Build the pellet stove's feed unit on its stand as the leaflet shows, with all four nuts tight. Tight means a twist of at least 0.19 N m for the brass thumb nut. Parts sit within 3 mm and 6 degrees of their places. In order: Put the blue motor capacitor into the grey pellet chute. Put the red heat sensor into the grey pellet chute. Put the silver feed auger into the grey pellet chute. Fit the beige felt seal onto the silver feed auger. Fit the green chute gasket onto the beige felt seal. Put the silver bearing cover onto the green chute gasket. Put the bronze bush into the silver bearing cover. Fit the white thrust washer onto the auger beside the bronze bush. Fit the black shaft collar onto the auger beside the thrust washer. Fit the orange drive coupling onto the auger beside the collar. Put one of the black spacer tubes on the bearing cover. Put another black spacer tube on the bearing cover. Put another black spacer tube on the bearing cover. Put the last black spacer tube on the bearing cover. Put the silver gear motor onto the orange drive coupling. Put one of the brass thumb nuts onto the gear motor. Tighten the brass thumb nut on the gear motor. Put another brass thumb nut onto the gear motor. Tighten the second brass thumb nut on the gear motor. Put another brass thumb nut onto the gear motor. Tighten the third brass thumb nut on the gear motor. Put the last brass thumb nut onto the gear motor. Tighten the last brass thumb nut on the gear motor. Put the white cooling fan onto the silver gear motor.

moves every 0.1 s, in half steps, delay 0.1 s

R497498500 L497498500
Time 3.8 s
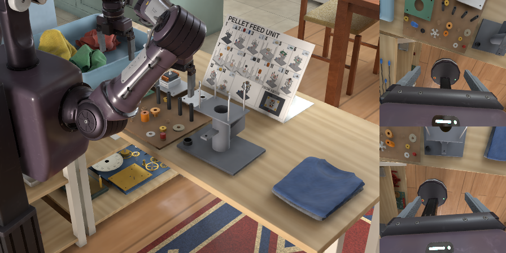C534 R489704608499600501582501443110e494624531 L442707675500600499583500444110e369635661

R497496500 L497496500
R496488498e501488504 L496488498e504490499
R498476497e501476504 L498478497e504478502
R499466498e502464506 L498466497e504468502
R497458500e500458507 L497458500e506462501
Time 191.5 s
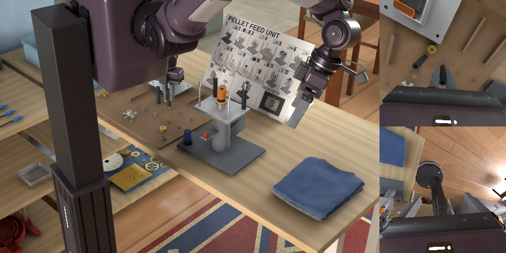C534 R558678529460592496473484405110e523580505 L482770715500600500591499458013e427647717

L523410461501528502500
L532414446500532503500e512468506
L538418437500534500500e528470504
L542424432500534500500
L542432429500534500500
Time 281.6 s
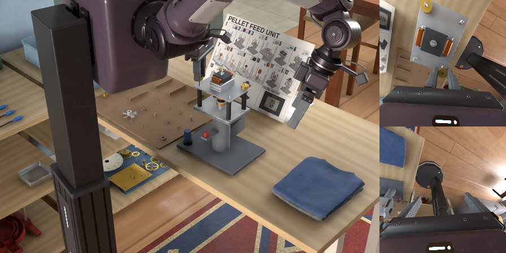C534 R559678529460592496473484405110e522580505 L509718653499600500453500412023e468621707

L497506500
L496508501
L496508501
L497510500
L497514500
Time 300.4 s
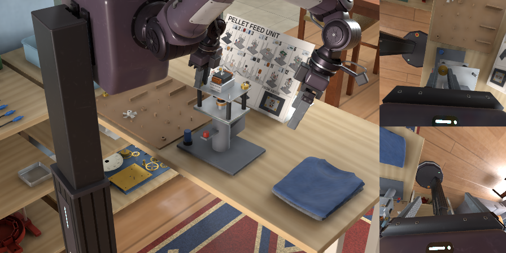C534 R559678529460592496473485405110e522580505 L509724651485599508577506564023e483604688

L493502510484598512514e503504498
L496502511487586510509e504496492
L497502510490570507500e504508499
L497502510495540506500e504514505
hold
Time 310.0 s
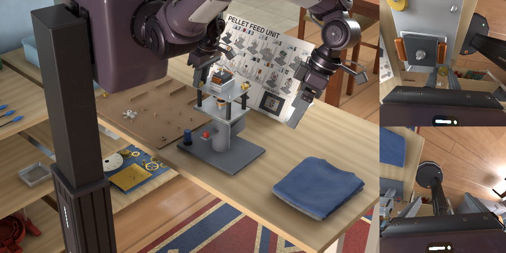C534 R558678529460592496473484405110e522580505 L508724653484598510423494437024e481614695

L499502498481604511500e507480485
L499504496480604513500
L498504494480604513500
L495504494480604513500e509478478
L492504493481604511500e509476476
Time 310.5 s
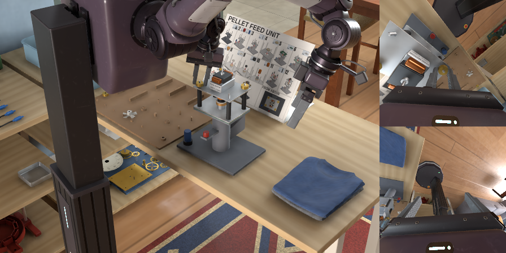C534 R559678529460592496473484405110e522580505 L509724654485598510406482528024e482607691

L491504494483604510500e509482478
L491504494481604511500e505498494
L489504496481606514500e507502492
L486504498482606513500e505504496
L486502498482606513500e506504495
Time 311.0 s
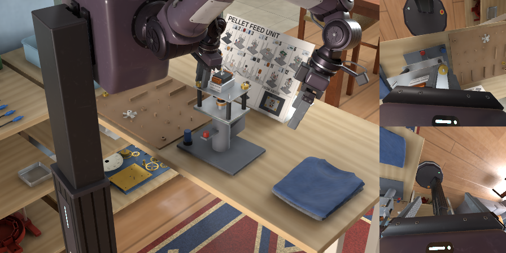C534 R559678529460592496473484405110e522580505 L510724653486599508470488595023e483605689

L486502501485604513500e508506494
L485502503484604512500e505506496
L486502505484604512500e505500494
L489502508484602512500e505504496
L494502505484602512500e505500494
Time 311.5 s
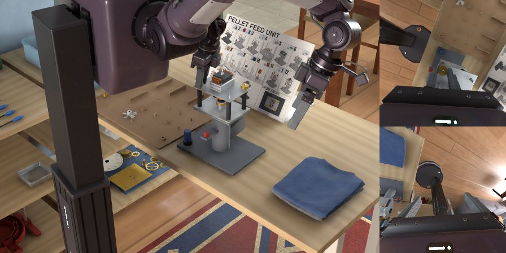C534 R558678529460592496473484405110e522580505 L509724652484598508563503578024e483605688

L495504504483602510500e503506500
L497504502483602510500
L497502502484588509500e504498495
L498504501489570508500e504510502
L497504500492542506500
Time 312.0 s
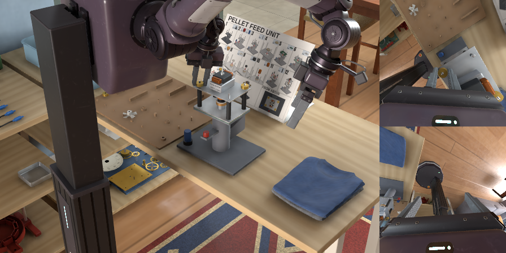C534 R558678529460592496473484405110e522580506 L508724653484598509599516502024e483604688

hold
hold
hold
L497500500500500500500
hold
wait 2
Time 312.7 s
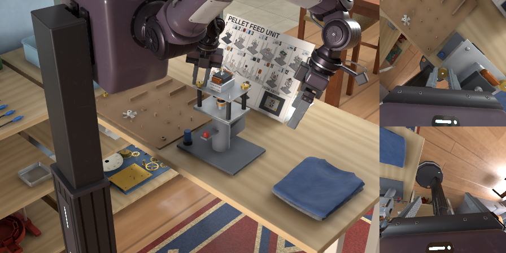C534 R559678529460592496473484405110e522580505 L508724653484598508598517490024e483605688

L497498500
hold
hold
hold
L497498500500500500514
L497498500500500500509
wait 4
L497502502
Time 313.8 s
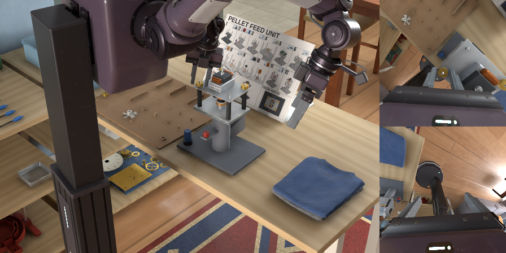C534 R558678529460592496473484405110e522580505 L508723653484598508598517490033e483604688

hold
hold
L497500500494502492500
L498502497490502483500
L498502497489500478500
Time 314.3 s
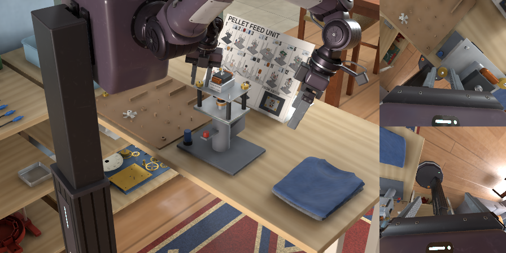C534 R559678529460592496473484405110e522580505 L508724653490599504599510488033e479604692

L497500500490500480500e464514542
L497498500493500488500
hold
hold
hold
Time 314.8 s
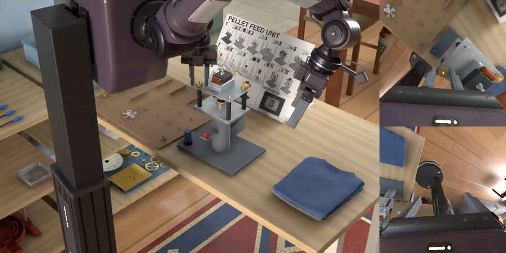C534 R559678529460592496473484405110e522580505 L509724652500600500599500488033e474606698

hold
hold
L494500502
L495500504
hold
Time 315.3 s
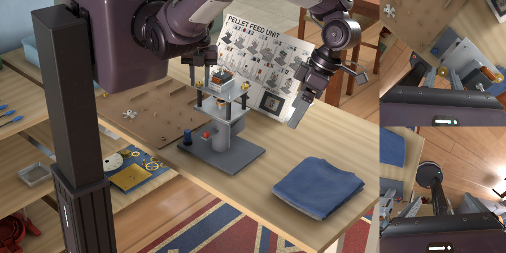C534 R558678529460592496473484405110e522580505 L508724652500600500599500488033e474606698

hold
hold
L497500500500472500500
L497500500500442500500
L496500501499418498500
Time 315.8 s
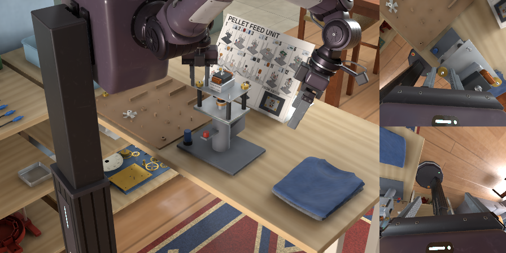C534 R559678529460592496473484405110e522580505 L508724652499600499600501509033e474608699

L497498502499402498500
L497498502500396500500e497522510
L497500500500396500500
L497500500500396500500
L497500500500398500500
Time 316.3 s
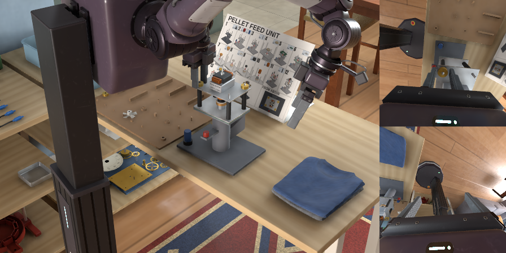C534 R559678529460592496473484405110e522580505 L509724652500600499549500587033e471614703

L497498500500412500500e498516507
L496498501500434500477
L497498502500484500500
L496500501500534500500
L497500500502568499500
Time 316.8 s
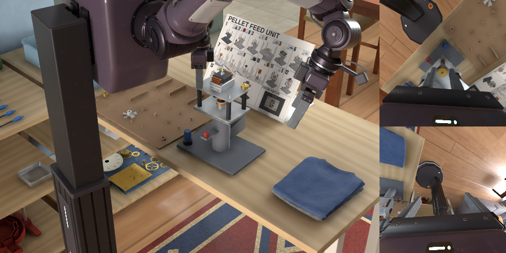C534 R559678529460592496473484405110e522580505 L509724652501600499517500599025e471616704

L497500500502582499500
L497498500500588500500e508478487
L497498500500588500500
L498498501500576500500
L498498501500560500500
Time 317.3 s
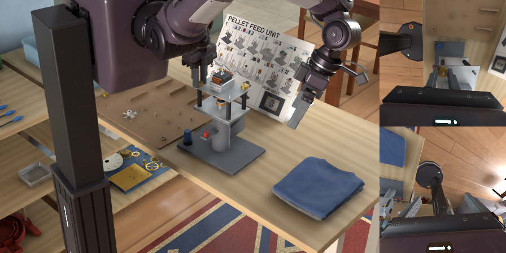C534 R559678529460592496473484405110e522580505 L508724652500600500580500559024e472612701

L498498501500534500500
L496498501500512500500
hold
hold
L496498501500518500500
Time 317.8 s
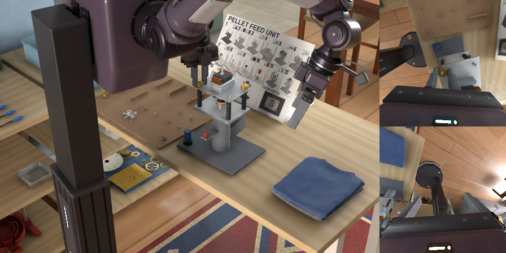C534 R559678529460592496473484405110e522580505 L509724652500600500589500546023e473611701

L496500501500532500500
L497500500500524500500
hold
hold
L496500501500502500515
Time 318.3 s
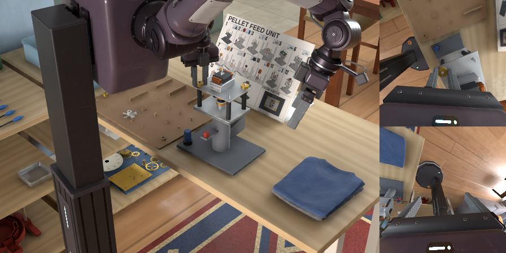C534 R559678529460592496473484405110e522580505 L509724652500600500595500532023e473610700

L496500501500502500510
hold
hold
hold
hold
hold
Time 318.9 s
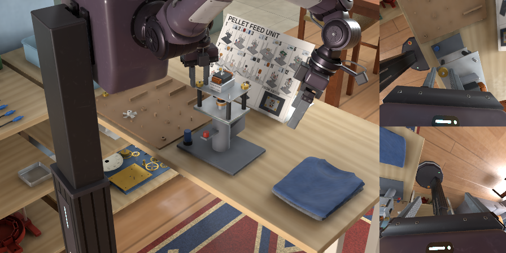C534 R559678529460592496473484405110e522580505 L508724652500600500595500531033e473610700

L498498501
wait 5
L499498498
hold
hold
hold
L496478501499496498500e492482499
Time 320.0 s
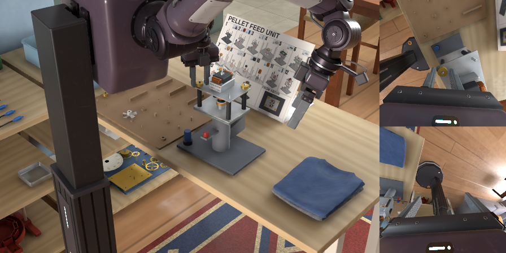C534 R559678529460592496473484405110e522580505 L509724652500600500595500531033e473610700

L498458504499488498500
L505454514500472500500
L511464529500454500505
L517480550500438500500
L518494564498430501500
